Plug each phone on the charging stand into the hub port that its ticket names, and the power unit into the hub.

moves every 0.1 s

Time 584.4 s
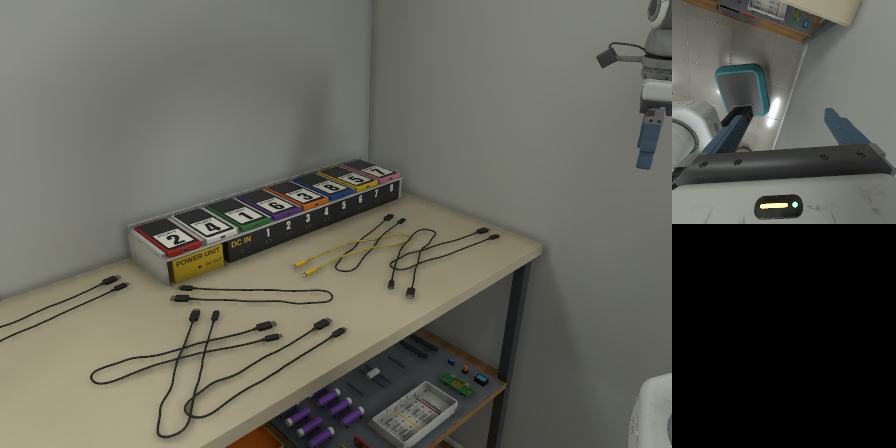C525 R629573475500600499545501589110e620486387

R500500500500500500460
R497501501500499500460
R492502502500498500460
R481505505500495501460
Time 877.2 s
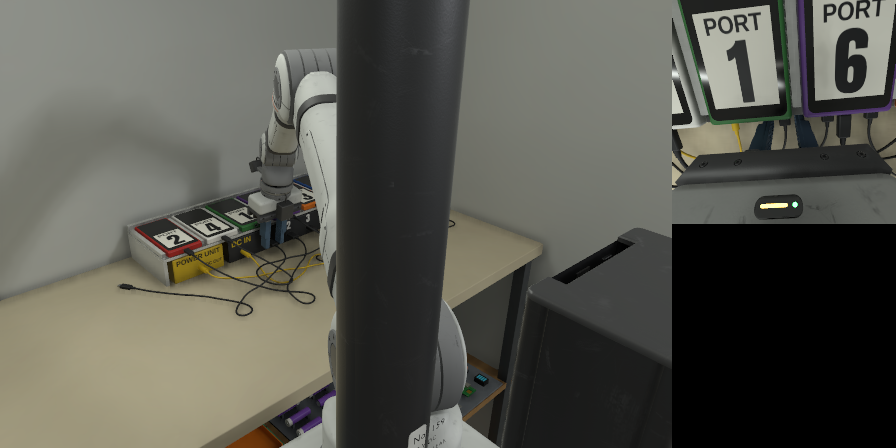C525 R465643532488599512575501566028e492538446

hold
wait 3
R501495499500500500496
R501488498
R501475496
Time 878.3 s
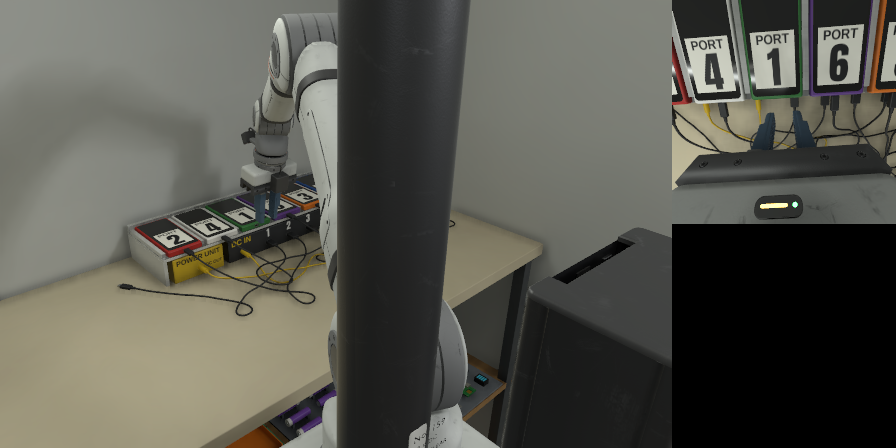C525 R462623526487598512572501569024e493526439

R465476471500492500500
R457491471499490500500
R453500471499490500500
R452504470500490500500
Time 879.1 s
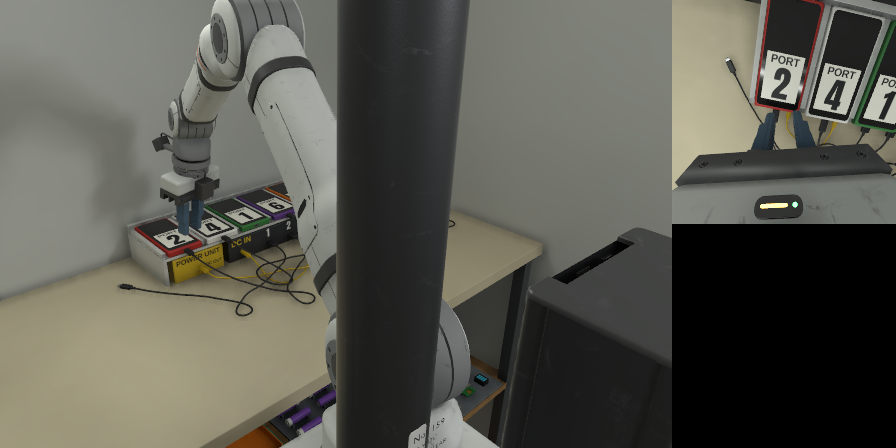C525 R426621502485599508551501586024e477519426

R450502474499489501500
R450503474499489501500
R452508475500490500500
R458521483500490500500
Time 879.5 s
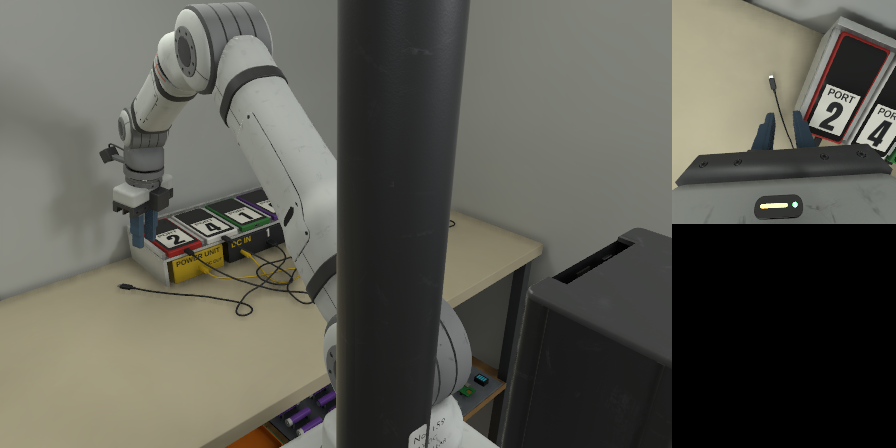C525 R408622493484599506540501592024e467522423

R465535493500490500500
R474541502500492501500
R481537504500494501500
R490526503
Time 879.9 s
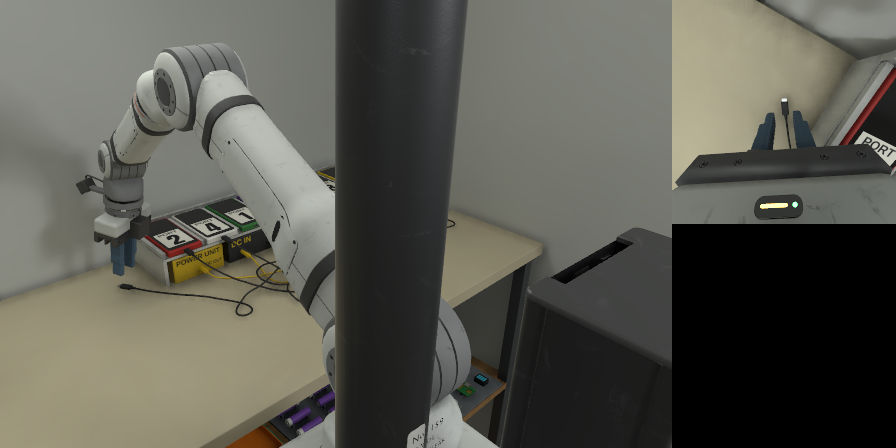C525 R396638492483599503528501596024e459534427

R497517501
R500508500
R501503499
hold
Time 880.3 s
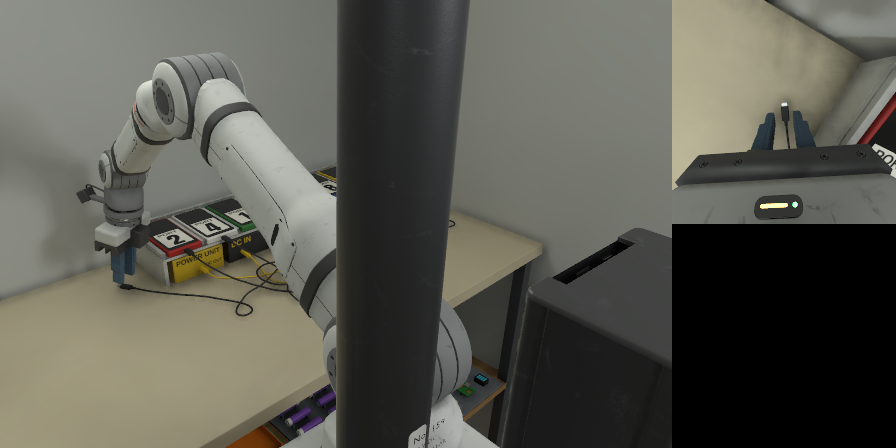C525 R396641492483598504528501596024e458537428

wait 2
R500500500
R500501500
R501503501
R501505501
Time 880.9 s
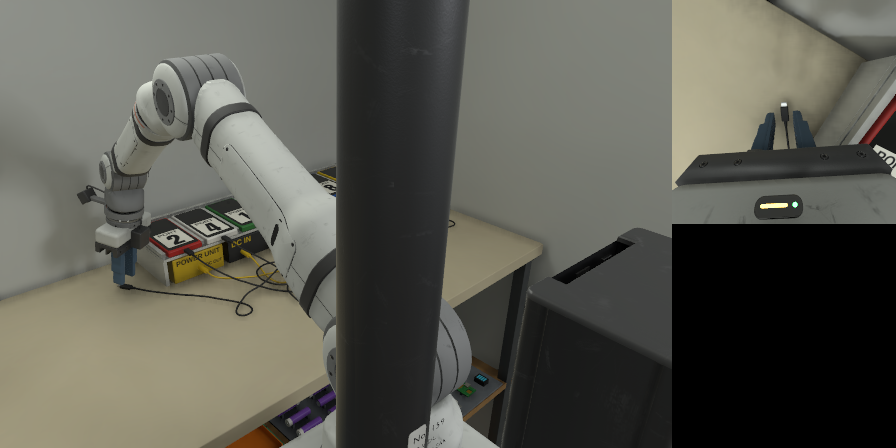C525 R396642493483598504528501596024e458538428

R501506500
R500506500
R500506500
R501506500
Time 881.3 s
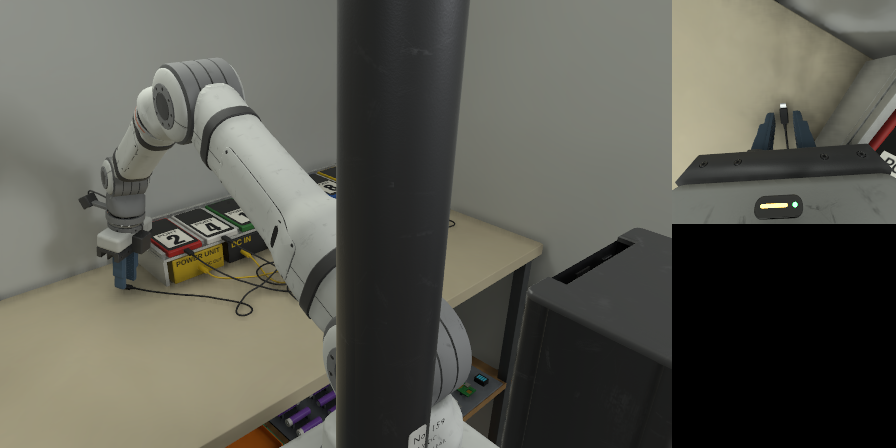C525 R396644493483598504528501596024e457539429

R501506500
R500505500
R500504501
R500503500
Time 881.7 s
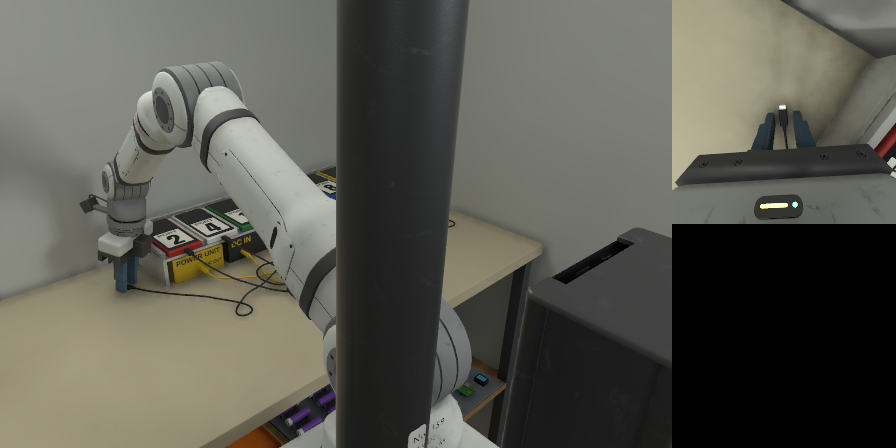C525 R396647493483598504528501596024e457540429

hold
hold
hold
R500500500500500500476
hold
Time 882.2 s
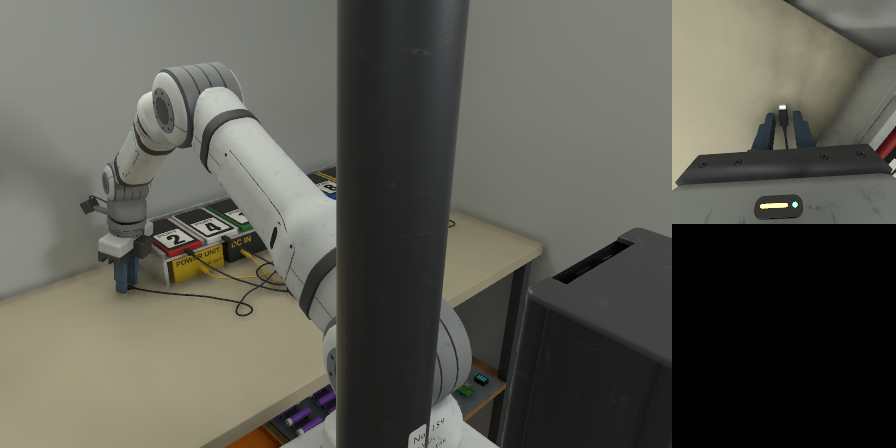C525 R396647493483598504528501596024e457540429

hold
hold
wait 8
R501497500
R501491499
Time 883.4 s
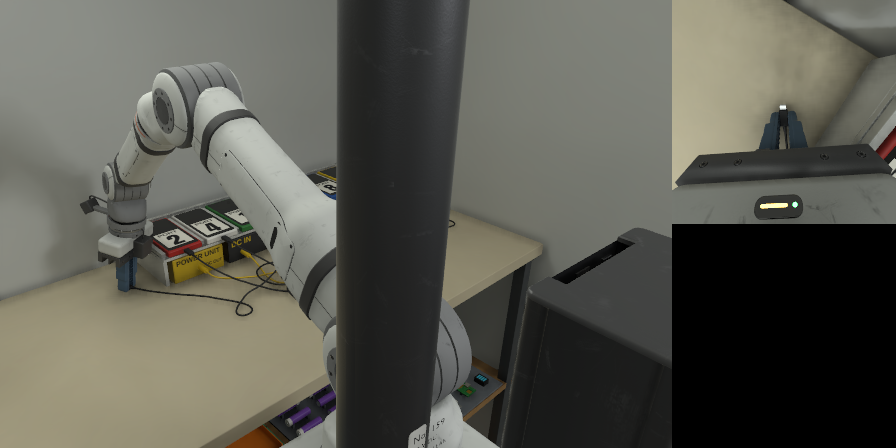C525 R396647493483598504528501596011e457540429

R501480498
R502471496500501500500
R506464494500502500500
R511462491500503500500
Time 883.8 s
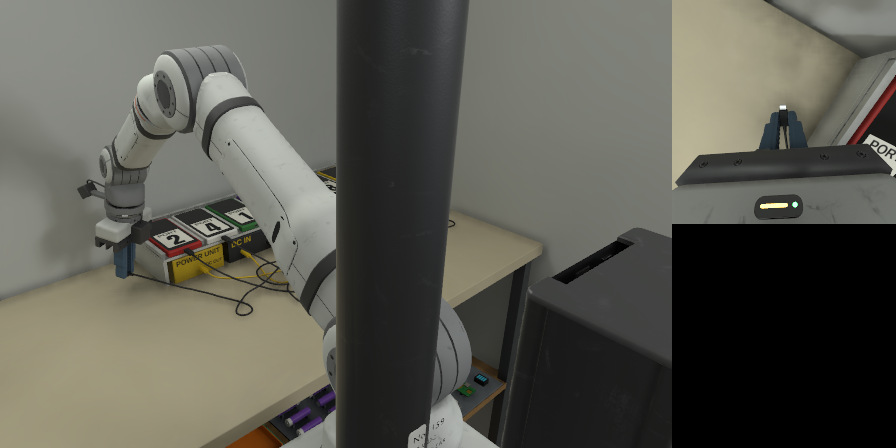C525 R397637492483598504530501596011e459533426

R519465489500504500500
R525470487500505499500
R532477488499506499500
R536481491499507500500
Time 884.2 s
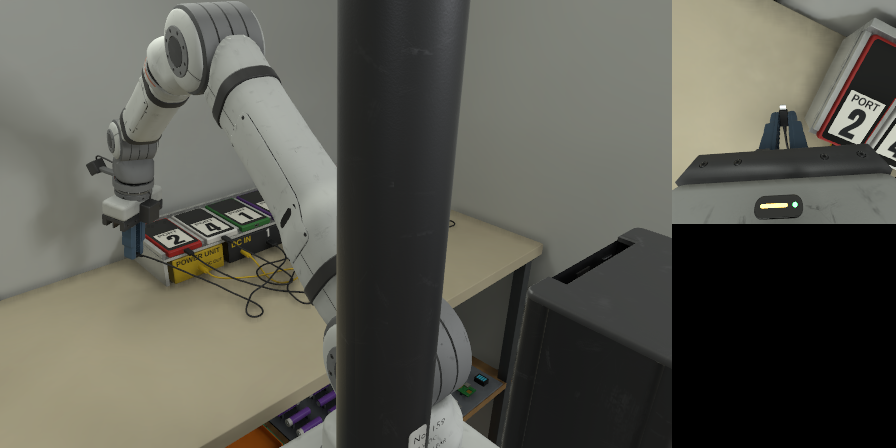C525 R406625487484599505536501593011e466520420

R539486498499507500500
R539489504500507500500
R540493509500507500500
R541496512500507500500
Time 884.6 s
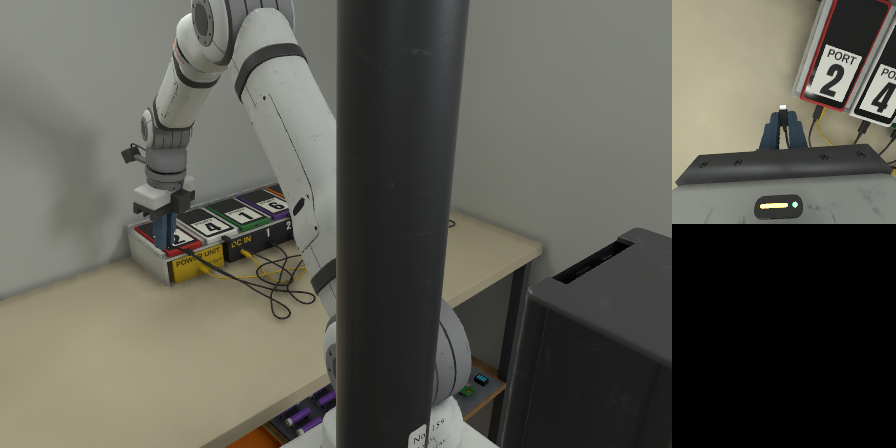C525 R422620488483598507545502589011e476512418

R542497513500507499500
R541498514500506499500
R540498516500506500500
R539500519500506500500
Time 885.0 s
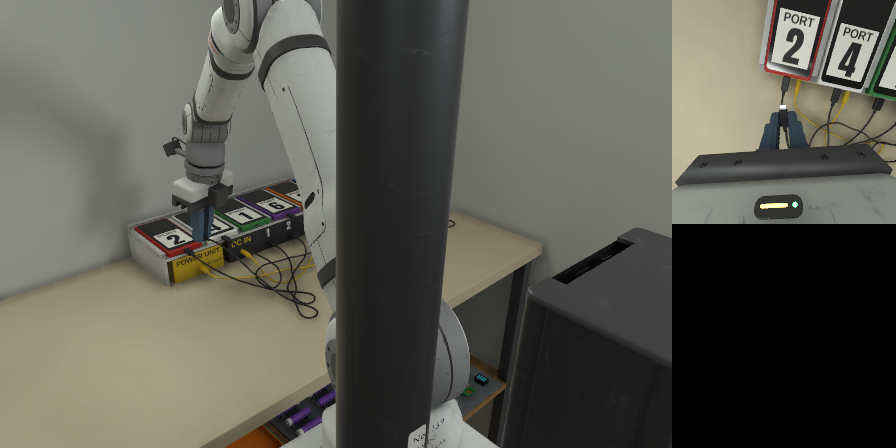C525 R438619493484598508553502585011e484510420

R537502522500507500500
R535504523500507499500
R533505524500507499500
R533506525500506500500
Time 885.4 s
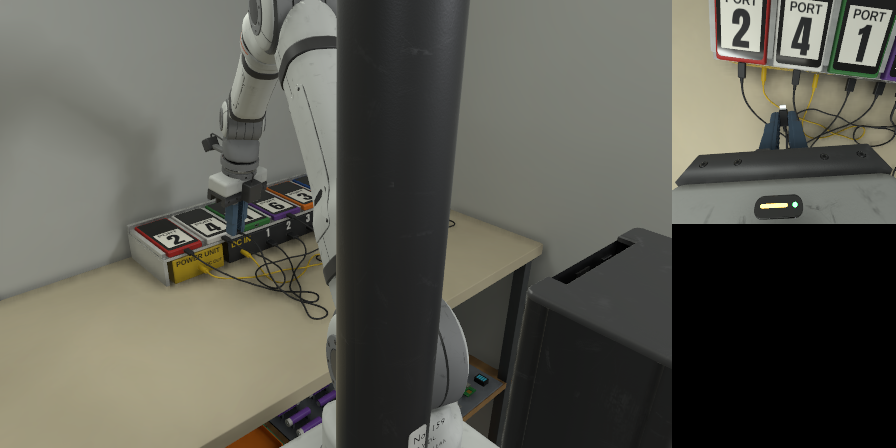C525 R453621502485599509560502580011e490511424

R532506527500506500500
R530507528500507500500
R524513530500507500500
R516520530501507500500
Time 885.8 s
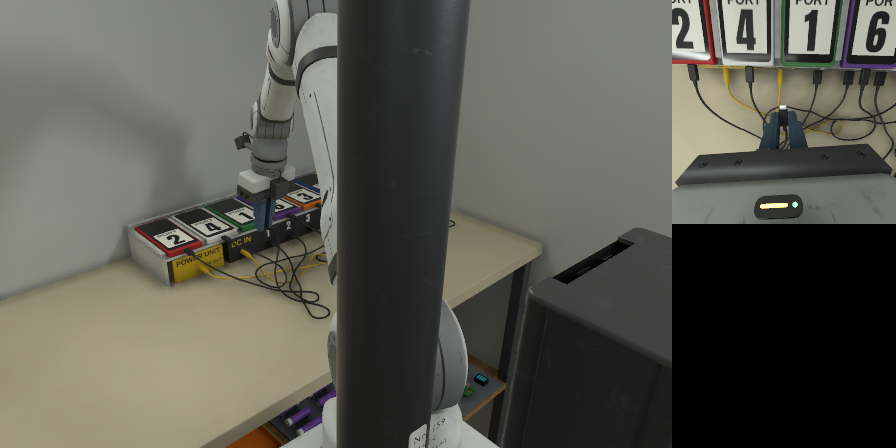C525 R463623512486599510567502575011e494517431

R503521528501507500500
R493516525501507500500
R489509518500505500500
R492504512500504500500
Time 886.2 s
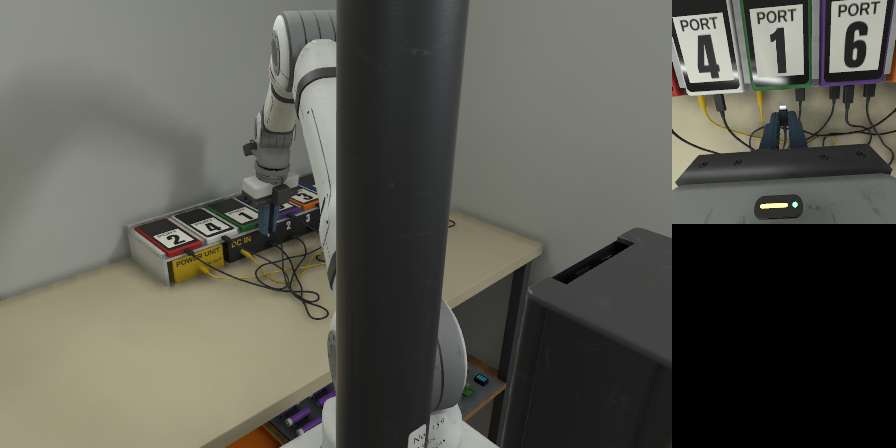C525 R464631523487599511574502568011e493526439

R496501505
hold
hold
R500499500
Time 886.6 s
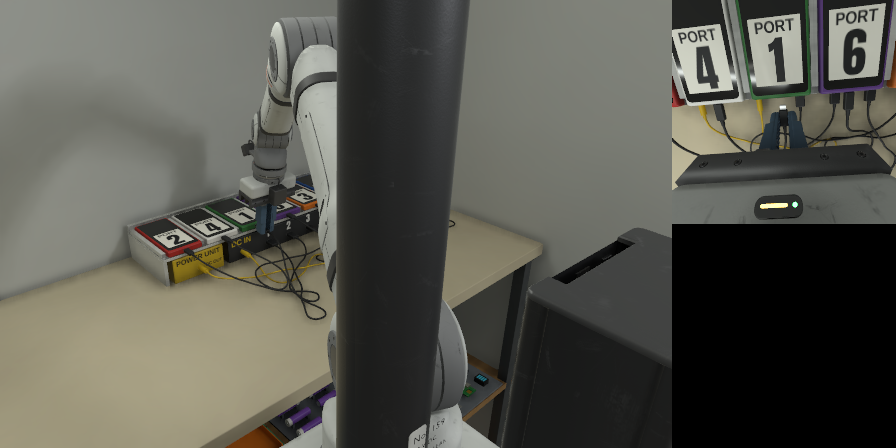C525 R463631525487598512575502566011e492527440

hold
hold
hold
hold
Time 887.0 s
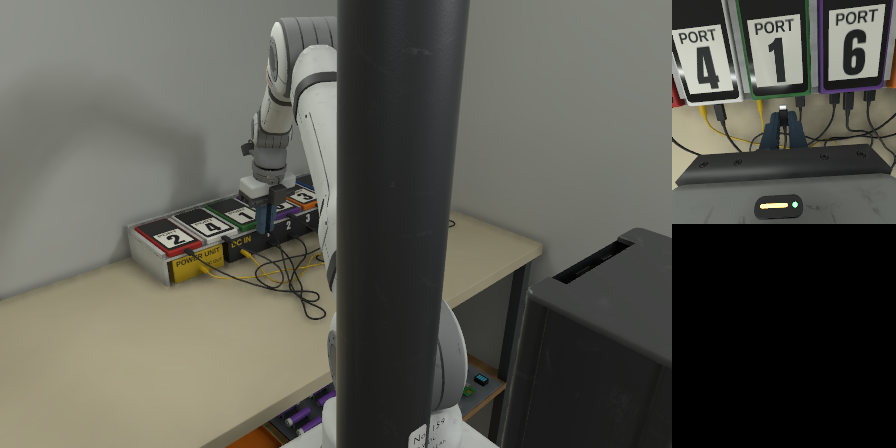C525 R463631525487598512575502566011e492527440

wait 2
R499500501
R497499503
R496499504
R496499504
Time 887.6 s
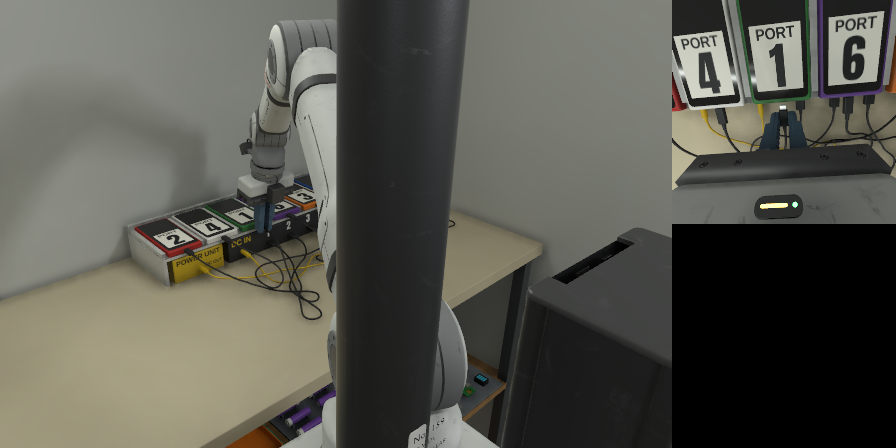C525 R461631526487598512575502566011e492528440

R498499502
R498499501
R498500501
R498500502
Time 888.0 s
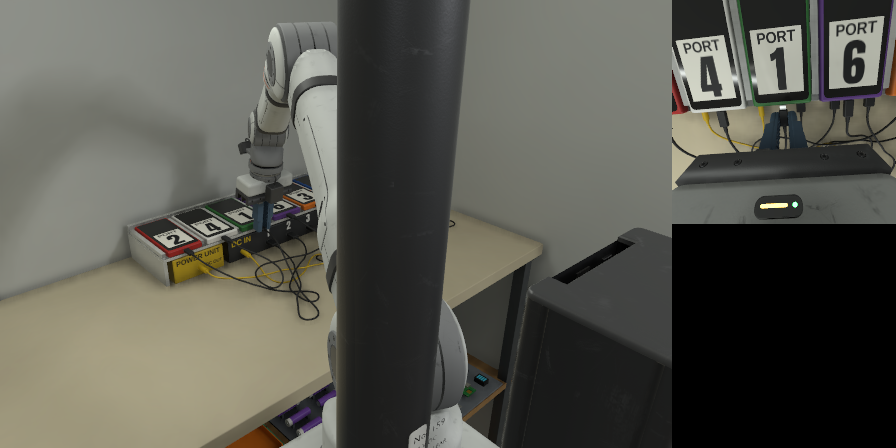C525 R461631526487599512575502566011e491529440

R498500502
R498500502
R498500502
R498500502
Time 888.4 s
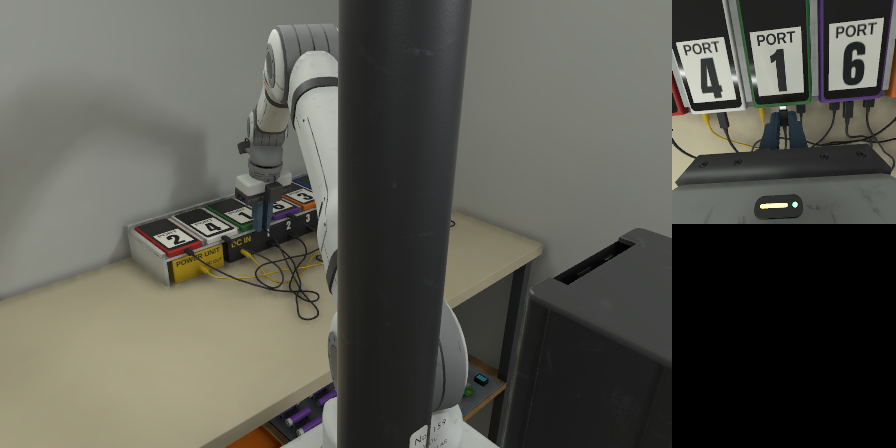C525 R460631527487599511575502566011e491530441

R497500503
hold
R497499503
R496499504
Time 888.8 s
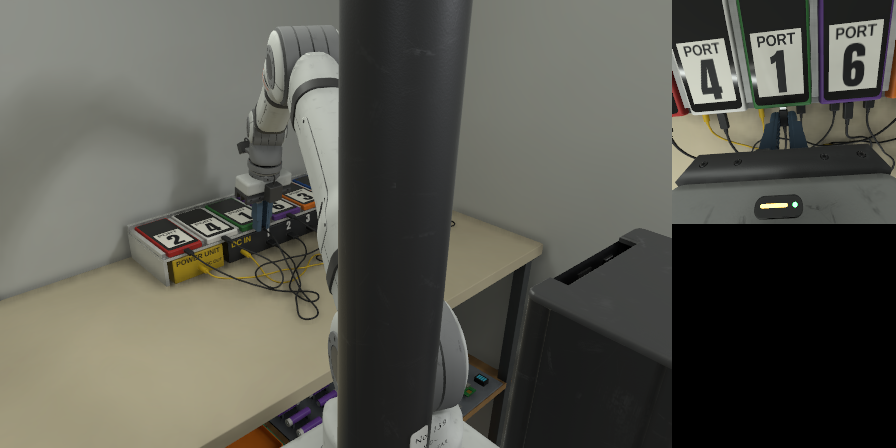C525 R460631527488599511575502566011e491530441

hold
R496500504
R496500504
R496500504
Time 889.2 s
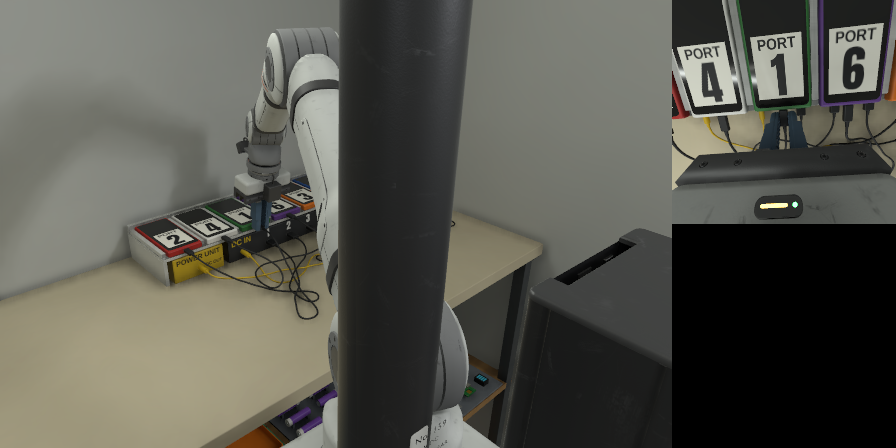C525 R460631528488599511575502566011e490531441

R496500504
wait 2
R497500503
R498500502
R498499501
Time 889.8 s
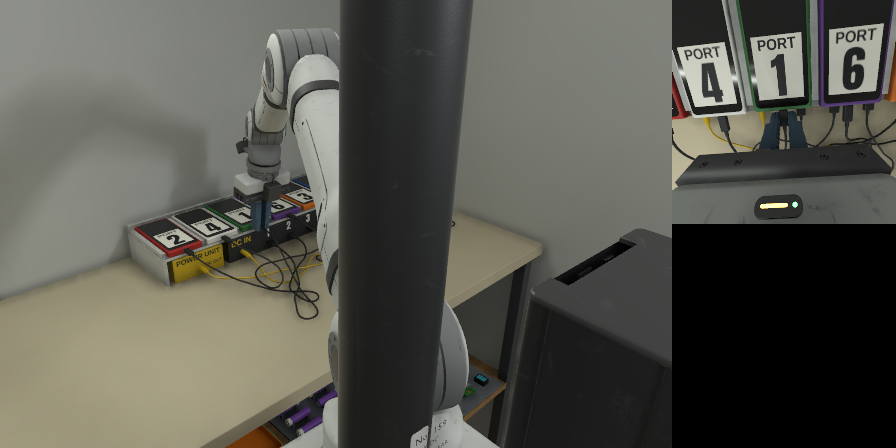C525 R460631528488599511575502566011e490531442

R499499500
hold
hold
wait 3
R500499499
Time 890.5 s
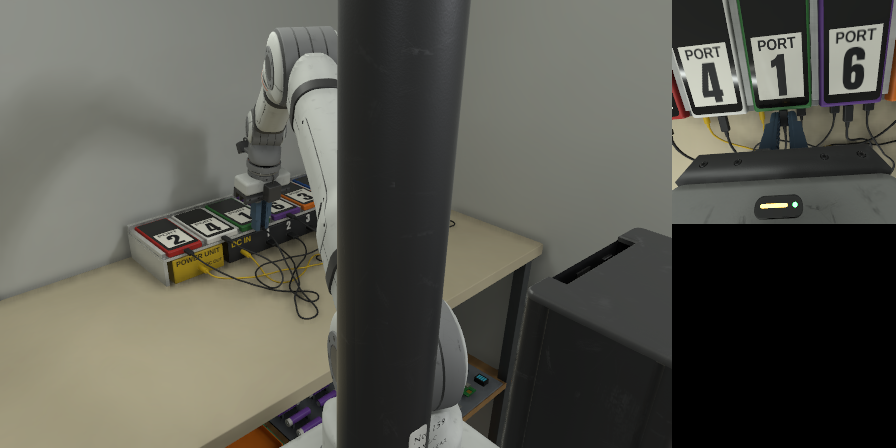C525 R460631528487599511575502566011e490530441

R501500499
hold
hold
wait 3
R501499499500500499515
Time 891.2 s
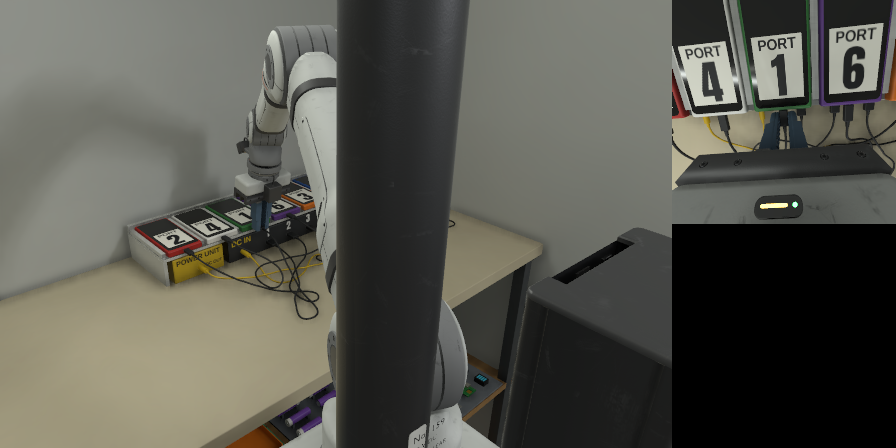C525 R460631528487598512575502566011e491530441

R500499499500500499513
hold
R500500500
hold
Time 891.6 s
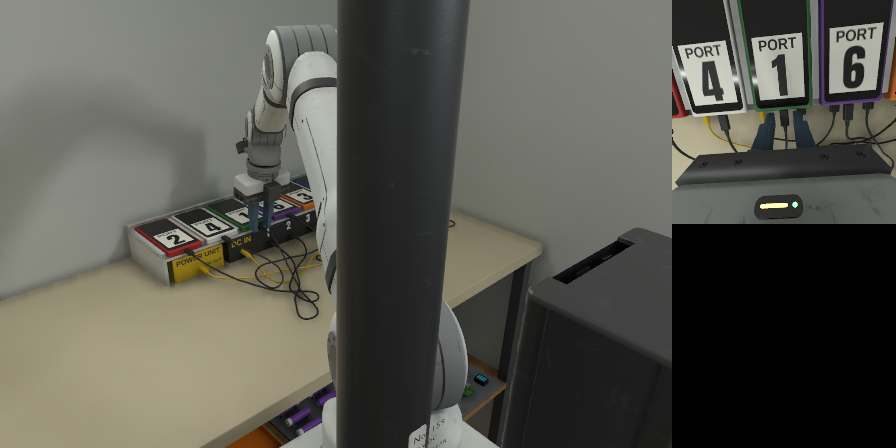C525 R460631527488599512575501566024e490530441

hold
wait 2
R501494499500500500540
R501487497500500500540
R502476492500500500540
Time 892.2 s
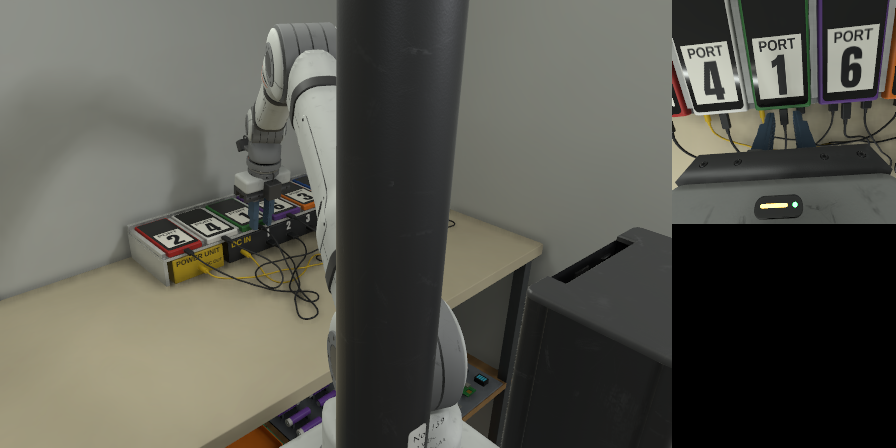C525 R460629527488599512575501566024e491529440

R502470485500500500540
R499472472499500499540
R495479458498500498540
R492486451498500498540
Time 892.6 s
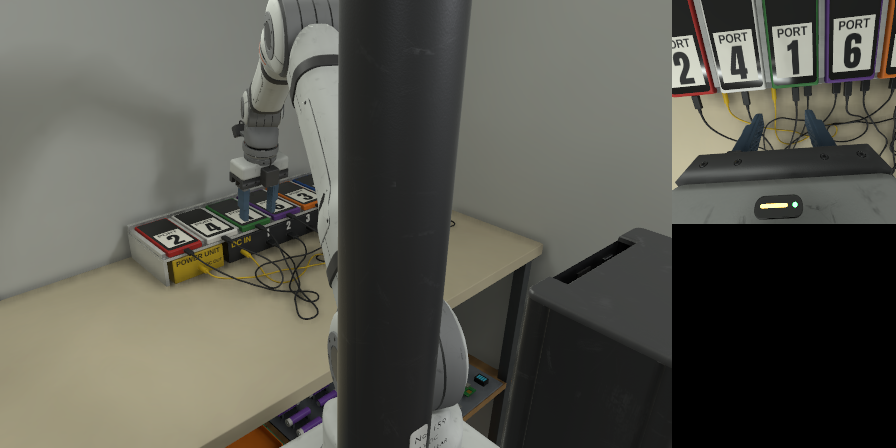C525 R460619517489599511575501566061e491518431

R492487449498500498540
R491488450497500498540
R489488450497500498500
R488487449497500498500
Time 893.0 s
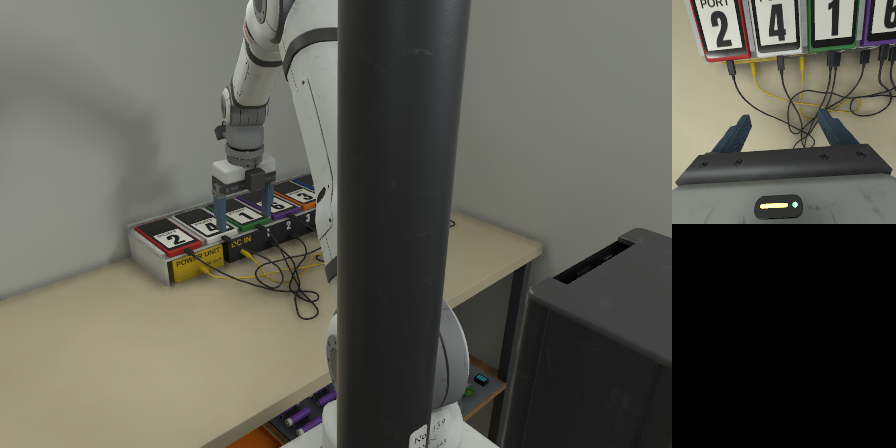C525 R456614499491599509575501566092e491506418

R488485448497499498500
R489484449497499497500
R490486451497500497500
R491488451497500498500
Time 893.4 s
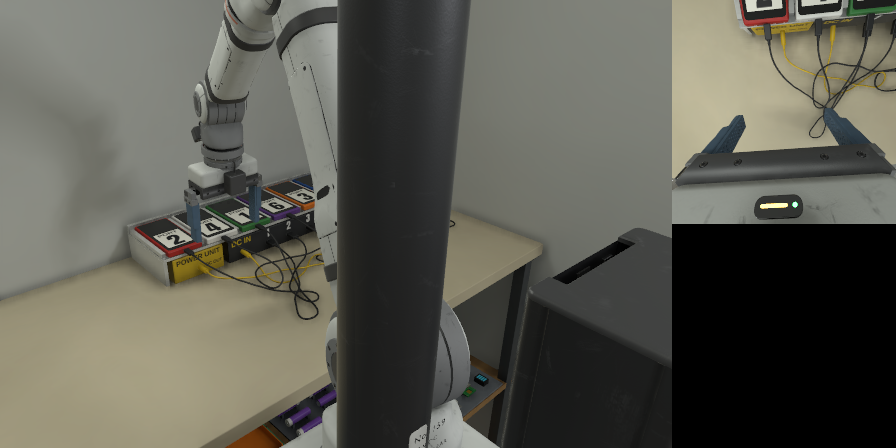C525 R452608479495600506575500567110e491498405

R492489450497500498500
R493488449497500498500
R494488449497500498500
R494489453497500498500
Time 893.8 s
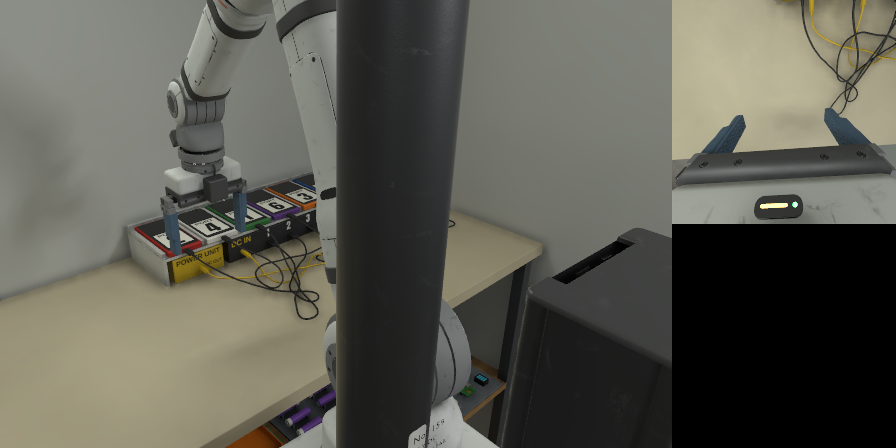C525 R448603456498600502575500567110e493492392

R494490459
R494493470498500499500
R495496481
R497498491
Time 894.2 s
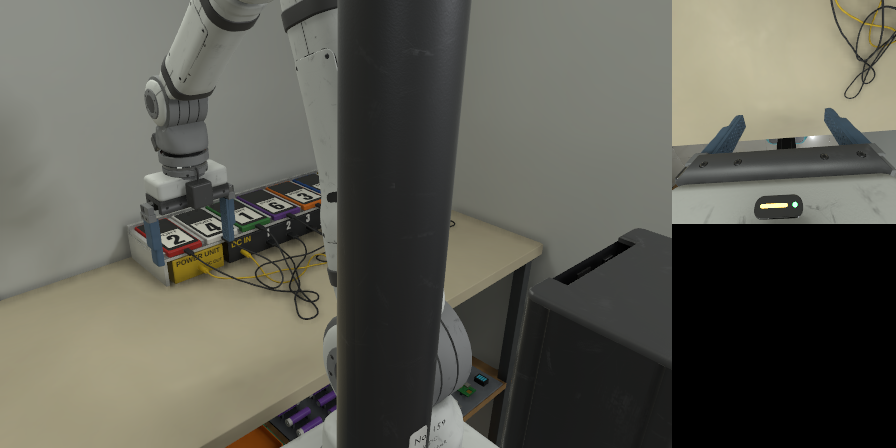C525 R446600443499600500575501567110e495489384

hold
hold
hold
hold
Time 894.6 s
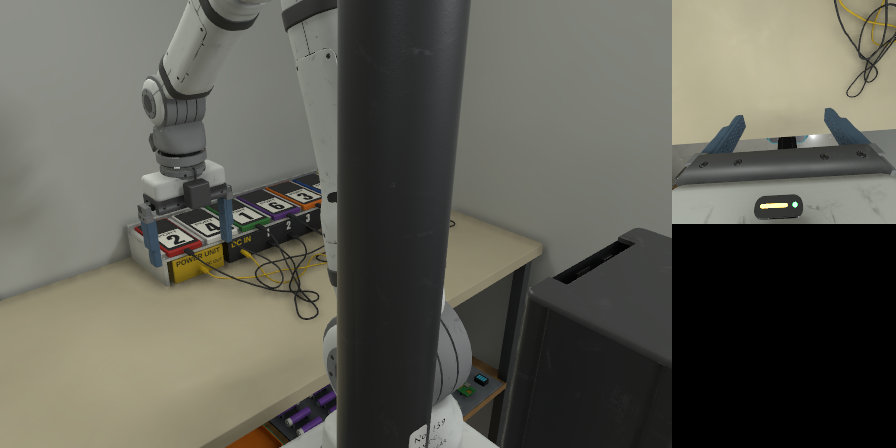C525 R446600443499600499575501567110e495489384

hold
hold
hold
hold
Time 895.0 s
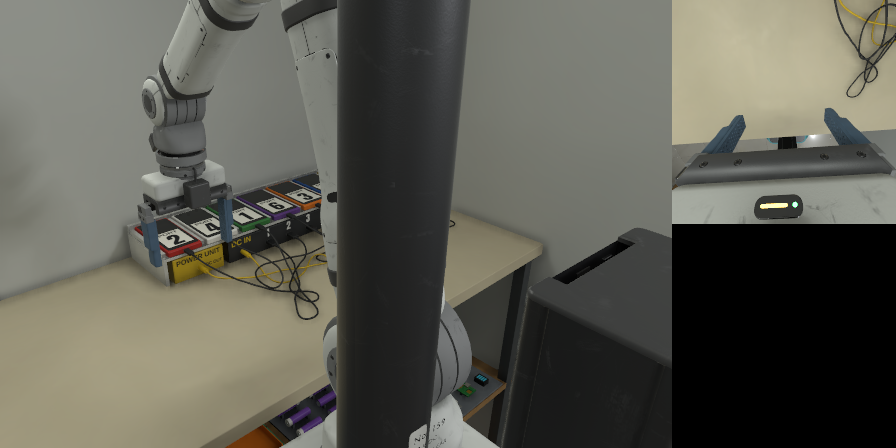C525 R446600443499600499575501567110e495489384

hold
